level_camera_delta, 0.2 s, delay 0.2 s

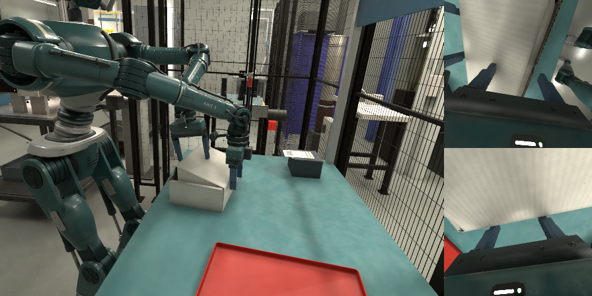R 64 378 767, 3 100 0, 25 0 97, 80. L -80 332 836, 20 98 -5, -95 21 24, 88. Base. Camera 442, 2 34 94, 100 -5 0

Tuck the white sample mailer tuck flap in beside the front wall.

R500499499500500500500 L489523503504500514499 B500500500
